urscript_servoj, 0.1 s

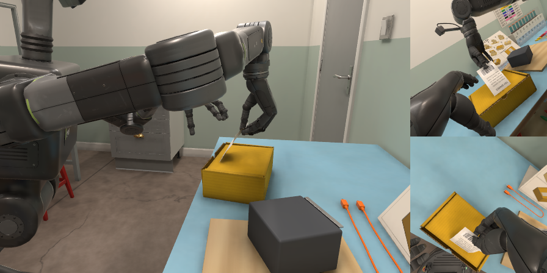R joints 115 32 -90 83 98 -91 80, 543 -109 165, -42 34 -84, 78 -34 -52, 0, tips 15 41 124, 20 52 125, 4 51 125, -13 47 122, -28 49 109. L joints 54 38 -35 127 59 -59 18, 474 34 143, 25 -47 -85, -57 63 -52, 96, tips 15 12 123, 21 -106 124, 3 -106 125, -13 -106 122, -28 -104 102. Torso joints 181. Base. Camera 260 -775 356, 24 93 -29, 97 -25 0
servoj([2.0116, 0.5521, -1.5795, 1.4501, 1.7187, -1.5893, 1.3965]) # right
rq_move(255) # right
set_thumb([0.015, 0.041, 0.124]) # right
set_index([0.020, 0.052, 0.125]) # right
set_middle([0.004, 0.051, 0.125]) # right
set_ring([-0.013, 0.047, 0.122]) # right
set_little([-0.028, 0.049, 0.109]) # right
servoj([0.9499, 0.6625, -0.6061, 2.2171, 1.0339, -1.0367, 0.3072]) # left
rq_move(0) # left
set_thumb([0.015, 0.012, 0.123]) # left
set_index([0.021, -0.106, 0.124]) # left
set_middle([0.003, -0.106, 0.125]) # left
set_ring([-0.013, -0.106, 0.122]) # left
set_little([-0.028, -0.104, 0.102]) # left
set_torso([0.181])
set_base([0.000, 0.000, 0.0000])

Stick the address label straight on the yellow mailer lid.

servoj([1.9899, 0.5522, -1.5859, 1.4197, 1.7018, -1.5747, 1.3649]) # right
set_thumb([0.018, 0.063, 0.115]) # right
set_index([0.020, 0.036, 0.118]) # right
set_middle([0.005, 0.042, 0.120]) # right
set_index([0.021, -0.105, 0.124]) # left
set_middle([0.004, -0.106, 0.125]) # left
set_little([-0.028, -0.104, 0.103]) # left
set_base([0.000, 0.000, 0.0002])
